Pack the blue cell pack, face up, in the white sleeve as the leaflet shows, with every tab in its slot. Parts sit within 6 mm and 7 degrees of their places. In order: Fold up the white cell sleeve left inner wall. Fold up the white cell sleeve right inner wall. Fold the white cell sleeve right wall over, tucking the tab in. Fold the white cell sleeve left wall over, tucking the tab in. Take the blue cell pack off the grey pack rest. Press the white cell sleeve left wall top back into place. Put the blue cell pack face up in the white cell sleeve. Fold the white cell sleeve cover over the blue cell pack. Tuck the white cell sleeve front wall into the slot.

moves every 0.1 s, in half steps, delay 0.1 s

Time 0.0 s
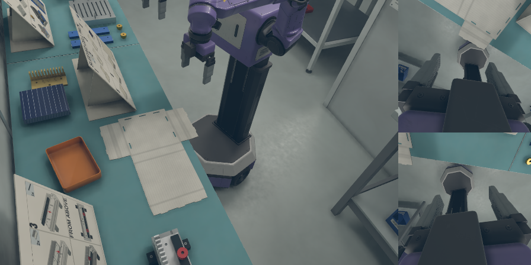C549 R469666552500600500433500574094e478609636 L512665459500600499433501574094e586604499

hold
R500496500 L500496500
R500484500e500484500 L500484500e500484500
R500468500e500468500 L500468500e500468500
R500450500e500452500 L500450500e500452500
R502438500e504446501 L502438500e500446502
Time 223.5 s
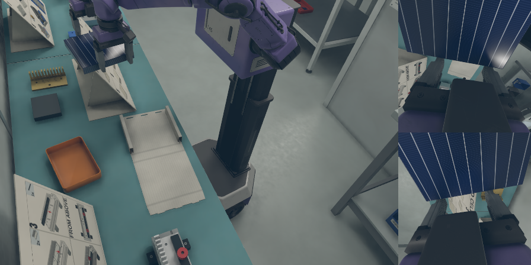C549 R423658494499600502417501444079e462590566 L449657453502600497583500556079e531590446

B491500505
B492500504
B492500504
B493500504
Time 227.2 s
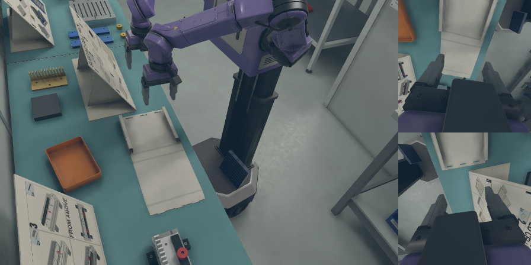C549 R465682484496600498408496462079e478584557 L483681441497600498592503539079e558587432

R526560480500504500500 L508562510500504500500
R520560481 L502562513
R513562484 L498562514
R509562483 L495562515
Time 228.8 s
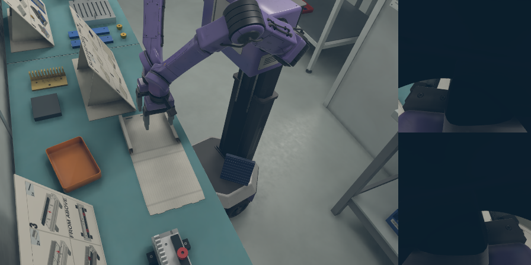C549 R473722472496600499407496464079e478604528 L481721451498600498593503536079e535603436

R507526481 L493524519
R509520483 L494518519
R507514485 L495512517
L495506515
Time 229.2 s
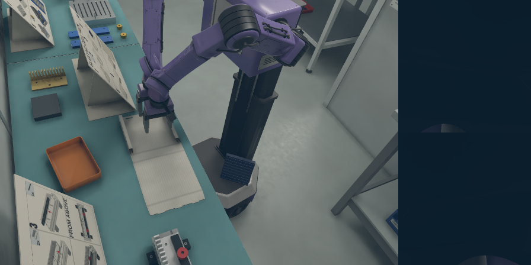C549 R474726471498600496407496464079e477606527 L481726451497600501593503537079e534606435

hold
hold
R506498491
hold
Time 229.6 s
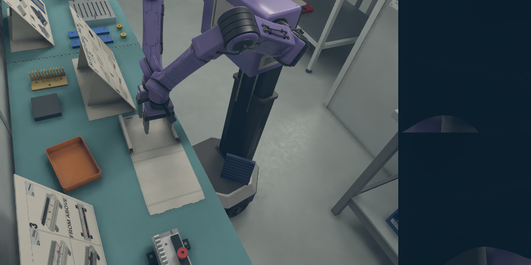C549 R474728471498600494407496464079e477607527 L481727452496600502593503537079e534607435

hold
hold
hold
R499492504 L502490502
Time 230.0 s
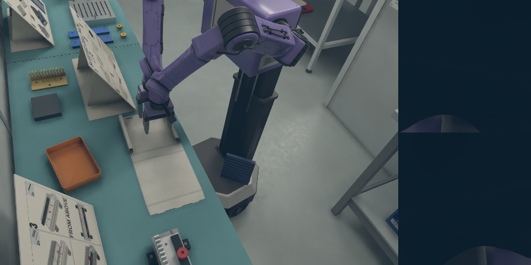C549 R474728471498600494407496464079e477607527 L481727452496600502593503537079e534607435

R495484515 L508482489
R489480526 L512478476
R485480536 L516478466
R485480538 L517478464
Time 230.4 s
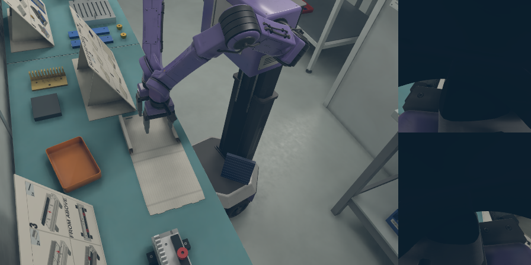C549 R473726472497600496407496464079e477605528 L481725450496600500593503537079e535605435

R485482536 L514480466
R491486525 L511486475498500500500
hold
hold
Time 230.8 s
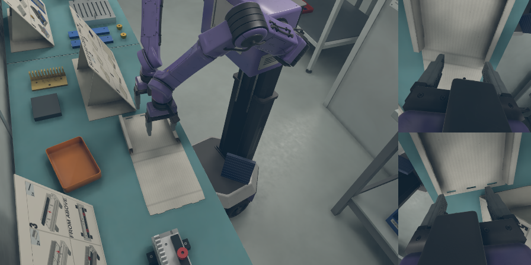C549 R471723478496600498407496464079e477601531 L484721445497600498593503536079e538602433

hold
hold
hold
hold
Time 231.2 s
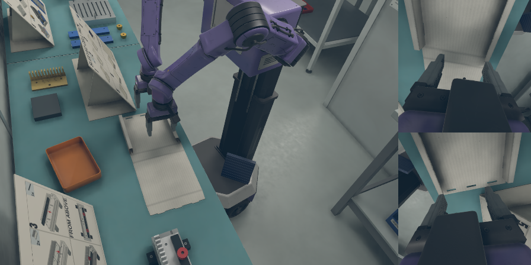C549 R471722479496600498407496464079e477601532 L484721444497600498593503536079e539602433

hold
hold
hold
hold
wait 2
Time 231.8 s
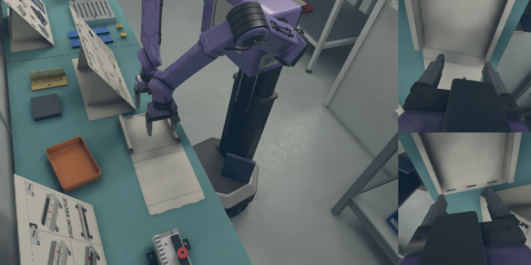C549 R471722479496600498407496464079e477601532 L484721444497600498593503536079e539602433

hold
hold
hold
hold
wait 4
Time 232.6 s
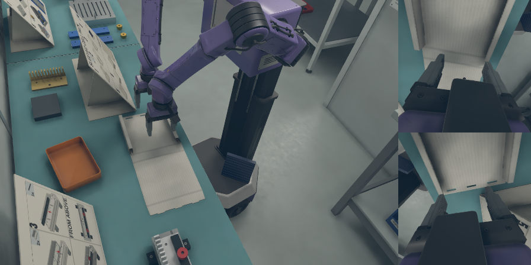C549 R471722479496600498407496464079e477601532 L484721444497600498593503536079e539602433

hold
hold
hold
hold
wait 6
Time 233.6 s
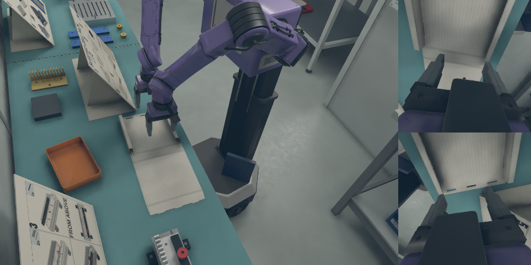C549 R471722479496600498407496464079e477601532 L484721444497600498593503536079e539602433

hold
hold
hold
hold
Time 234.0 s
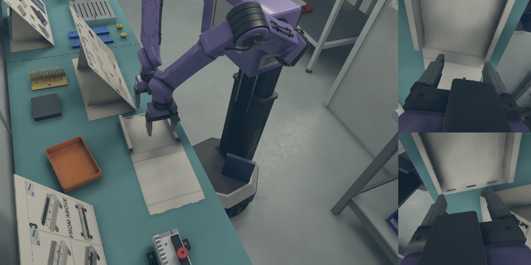C549 R471722479496600498407496464079e477601532 L484721444497600498593503536079e539602433

hold
hold
hold
hold
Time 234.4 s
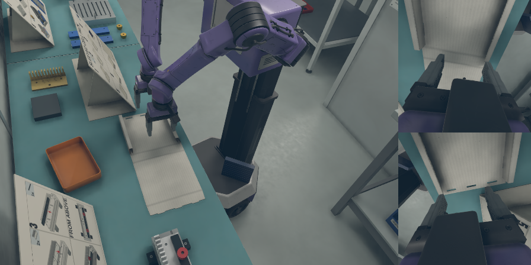C549 R471722479496600498407496464079e477601532 L484721444497600498593503536079e539602433

hold
hold
hold
hold
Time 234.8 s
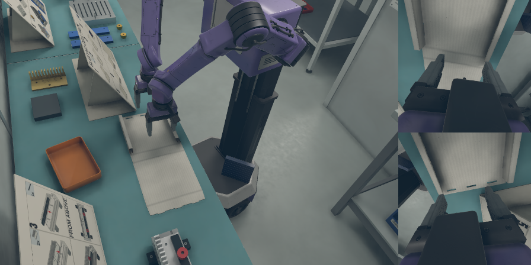C549 R471722479496600498407496464079e477601532 L484721444497600498593503536079e539602433

hold
hold
hold
hold
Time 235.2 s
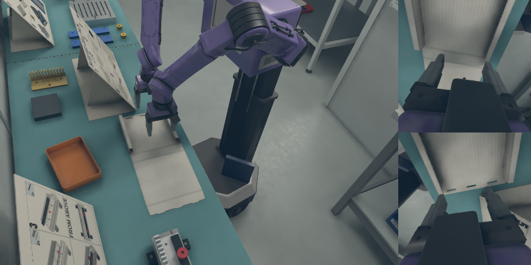C549 R471722479496600498407496464079e477601532 L484721444497600498593504536079e539602433

hold
hold
R509500496500500498500 L501504496
R520500491501500496495 L501508492
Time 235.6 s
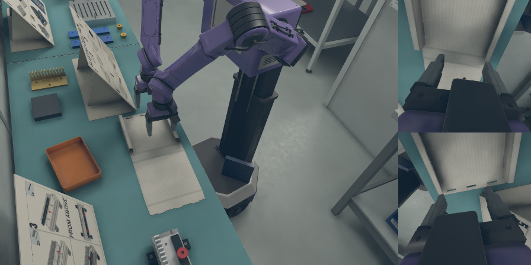C549 R471722478497600498407496464079e477601532 L484721444497600498593504536079e539602433

R531502487501500494500 L502512486
R538502482501500492495 L501514482
R542502479504500491500 L502516480500500498500
R547502478504498491495 L502520480
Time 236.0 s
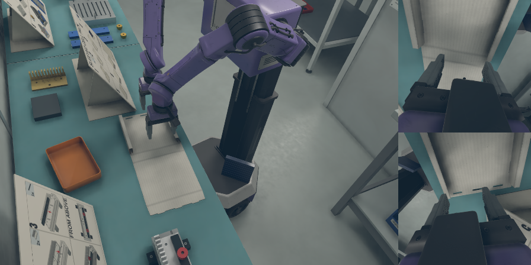C549 R476722476500600499407500464069e477602531 L484723442497600498593503536079e538603432

R549502478504498489500 L504522480
R549504478504500489494 L502524480
R546506480504500489500 L504524480502500500500
R544508482504500489494 L503526482502500498500
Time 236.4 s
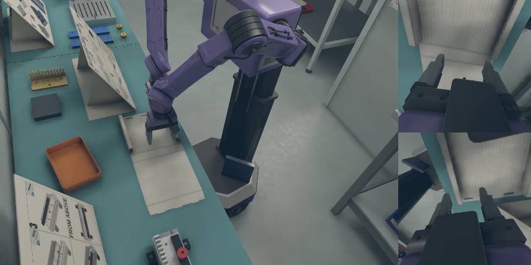C549 R484723473506600502407507464058e477605528 L485727438498600498593502536079e538606430

R541508485504500487500 L503526484
R537508488504500487495 L502528488
R532510492504500487500 L501528492
R527510495504500489495 L501528494500498498500
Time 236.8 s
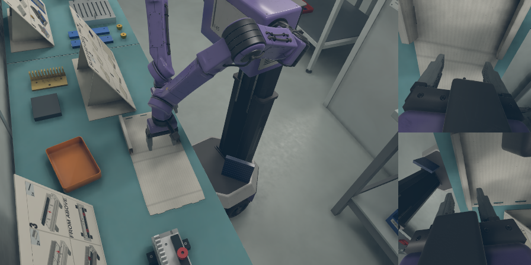C549 R491724470514599505408515464047e477609526 L485732436499600500593501536079e537610428

R521512498504500489500 L501528496
R516512499504500491500 L500526498
R510516500 L500524498
R508522501501500496500 L500522498
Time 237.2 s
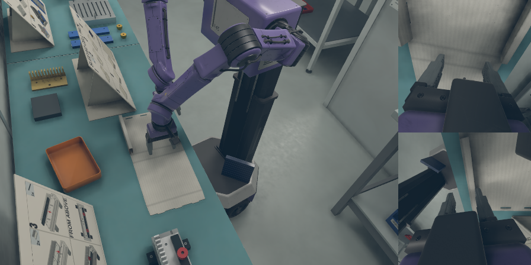C549 R495726470520598507409521464042e475613524 L485737435500600500593500537079e535614428

R506524503 L502520500
R504522503 L500516500
R504516503 L500514500
R502510500 L500514500
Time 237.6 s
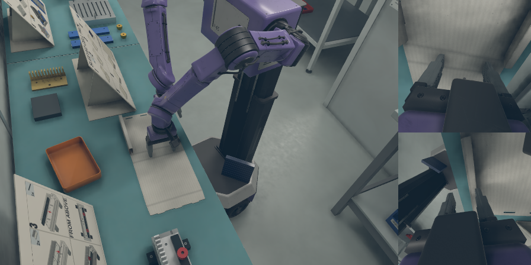C549 R496730470521597508409522464042e475616523 L485740435500600500593500537079e534616428

R500506500 L500516500
R498506500 L500518500
L500520500
R498504498
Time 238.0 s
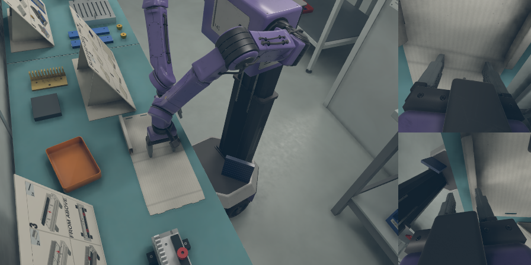C549 R496731470521598507409522464042e475616523 L485740435499600500593501537079e534617428

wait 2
R500506498
R500510498
R502512498
R504514499500500498497
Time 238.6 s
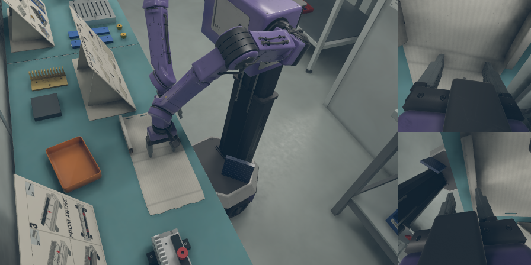C549 R496731470520598507409521464042e475616523 L485740435499600499593501537079e534617428

R506516501
R508518501
R510520502
R512520502
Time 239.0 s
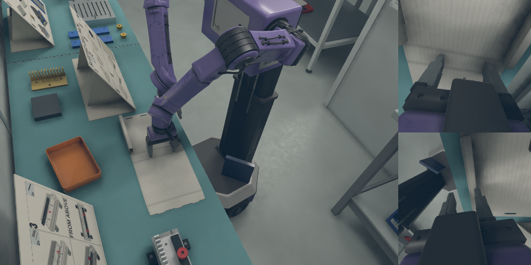C549 R496732470519598506409520464039e476616522 L485740435499600499593501537079e533617428

R513520504
hold
R515520505
R517520505
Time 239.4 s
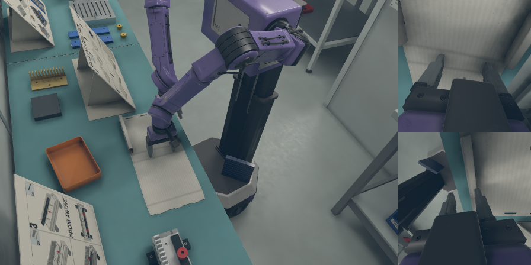C549 R496732470518598506409519464040e477615522 L485740435499600499593501537079e533617428

R517520505
R517520505
R515520505
R515520505
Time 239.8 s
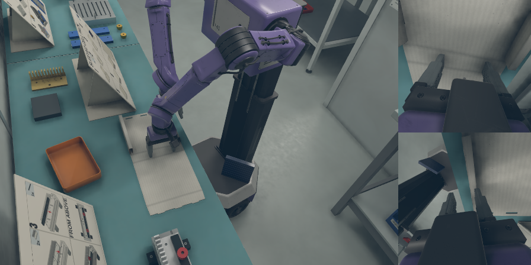C549 R497732471518598506408519464039e477615522 L485740435499600499593501537079e534617428

hold
hold
hold
hold
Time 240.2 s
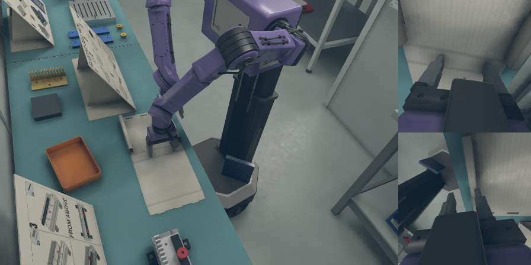C549 R498731471518598506409519464039e477615522 L485740435499600499593501537079e534617428

hold
R512520502503498494500
hold
R513520504
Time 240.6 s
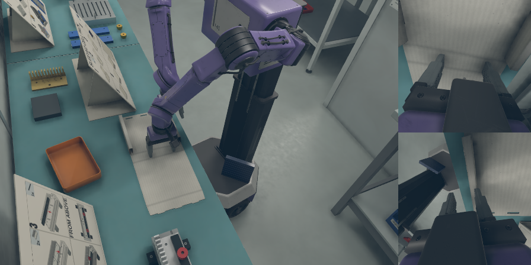C549 R498731471518598506409519464039e477615522 L485740435499600499593501537079e534617428

hold
R511520504
R512520502
hold
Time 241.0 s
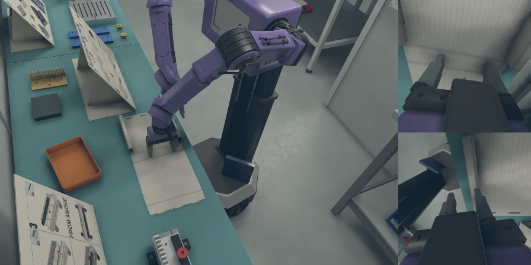C549 R499732471518598506409519464039e478614522 L485740435499600499593501537079e534617428

hold
R508520501
hold
hold
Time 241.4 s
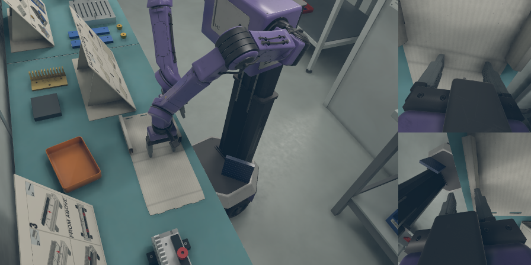C549 R499732471518598506409519464039e478614521 L485740435499600499593501537079e534617428

hold
R504520501
R502520500
R500518498
R498518498
R496516497
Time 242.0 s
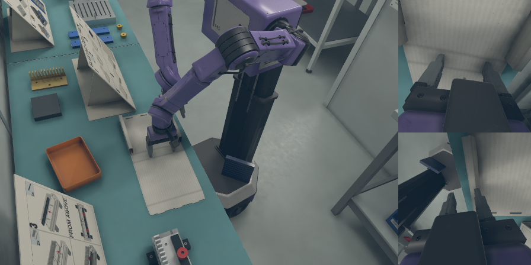C549 R499732471518598507409519464038e478615522 L485740435499600499593501537079e534617428

R496514497501500496503
R496510497501500496503
R494508497
R495504495
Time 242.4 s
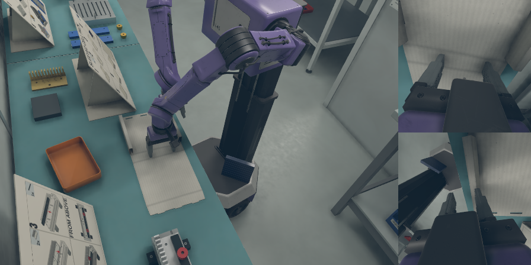C549 R499731471519598507409520464040e477615522 L485740435499600499593501537079e534617428

R493500495
R493494495
R494490497
R494490497
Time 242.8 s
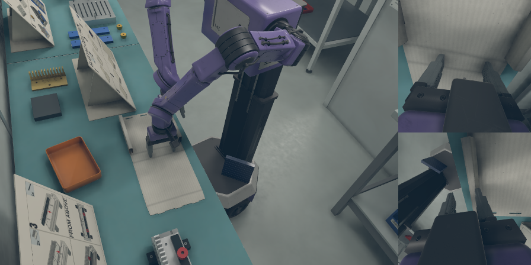C549 R499731471520598507409521464041e477615522 L485740435499600500593501537079e534617428

hold
hold
R496502497
hold
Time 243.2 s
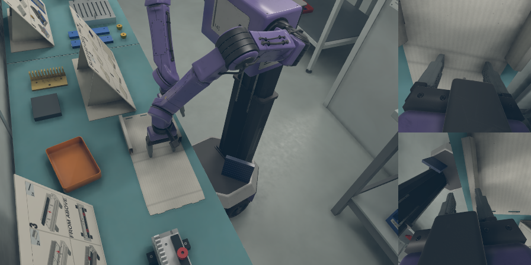C549 R499729471520598507409521464041e476614523 L485740435499600500593501537079e534617428

hold
hold
hold
R495504495
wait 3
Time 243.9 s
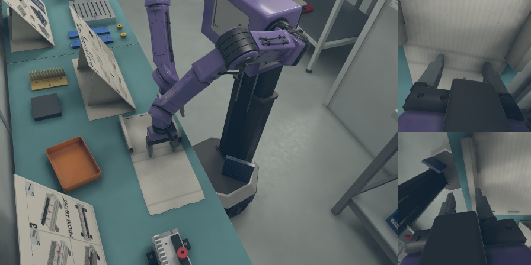C549 R498730471520598507409521464041e476614523 L485740435499600500593501537079e534617428

R492504497500500502500
R489504496499500506500
R483506493497500508500
R481506493496500509500e507496497
R479510492496500511500e507498495
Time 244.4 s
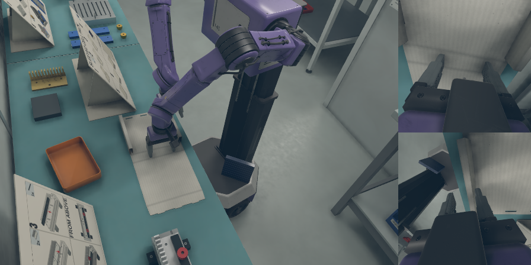C549 R497730470517598506408518464041e477614522 L485740435499600500593501537079e534617428

R481514491496500513500e509500494
R483520491496500513500e512502490
R485524491496500511500e508508489
R483522493497500508500e501510494
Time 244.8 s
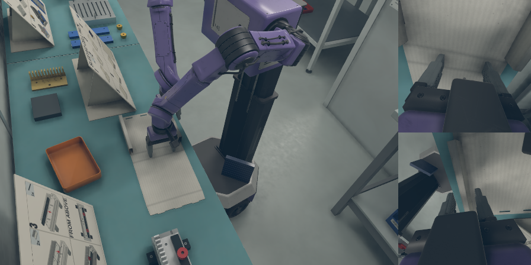C549 R494733469509600503407509464041e479614521 L485740435499600500593501537079e534617428

R483518493e492516499
R485512493500500502500e487514504
R489506494e485514505
R491502494
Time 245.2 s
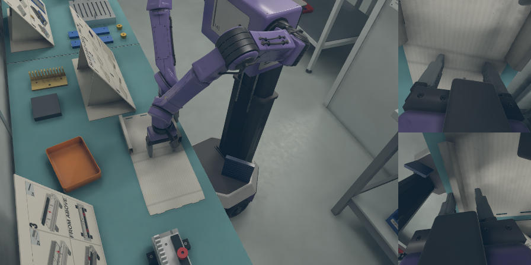C549 R492735468507600502407507464041e477617521 L485740435499600500593501537079e534617428

R489502496
hold
R487502494
R487502494500500500497
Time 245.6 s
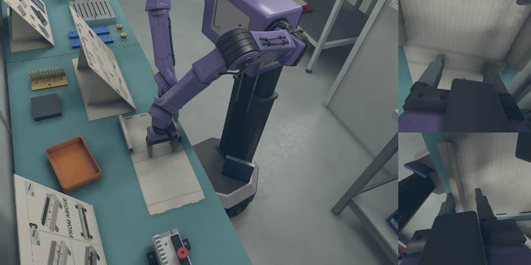C549 R492735468507600502407507464042e476617521 L485740435499600500593501537079e534617428

hold
R487502494
hold
hold
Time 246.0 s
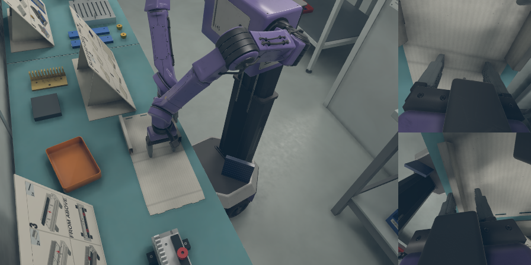C549 R492735468507600502407508463040e476618522 L485740435499600500593501537079e534617428

hold
hold
R487502494
hold
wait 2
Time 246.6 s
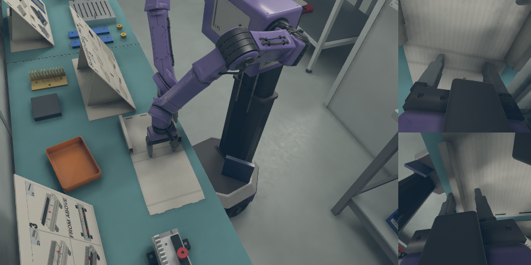C549 R491735468507600502407508463040e476618522 L485740435499600500593501537079e534617428

R492502497
R496500497
R502496500
R506490501500500502503
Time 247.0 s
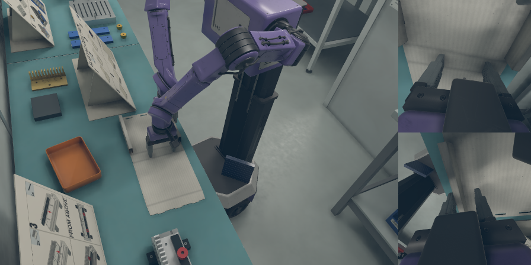C549 R491735468507600502407507464039e476618521 L485740435499600500593501537079e534617428

R506474501
R504458501500500502503
R498454500499500504500
R496458499
